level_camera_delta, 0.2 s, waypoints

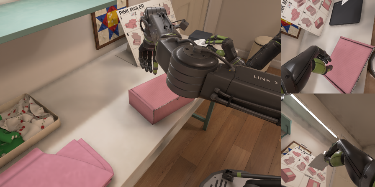R 319 428 887, -73 5 68, -4 -100 3, 0, tips 15 40 124, 21 50 126, 4 53 125, -13 48 122, -28 49 110. L 56 442 679, 5 95 -31, 13 -31 -94, 10, tips 15 -34 125, 21 -59 125, 4 -60 125, -13 -60 122, -28 -62 109. Base. Camera 596, 0 64 77, 100 0 0

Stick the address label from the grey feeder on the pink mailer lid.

R470500420500502501500t500507497i499495499m500498499r500500500l500501500 L500500501500499500499t500500500i500500500m500500501r500500500l500499500 B500500500
